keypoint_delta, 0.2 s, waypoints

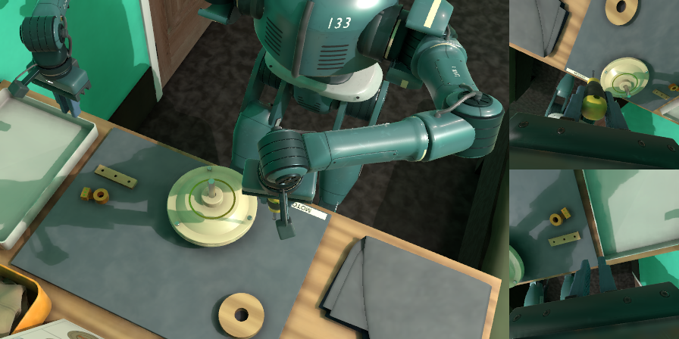R -351 919 750, 0 100 0, -90 0 43, 15. L 70 823 485, 4 97 25, -99 0 14, 31. Base. Camera 1104, 3 83 55, 100 -4 0

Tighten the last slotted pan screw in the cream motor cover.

R500500500 L503515489546495513483494516
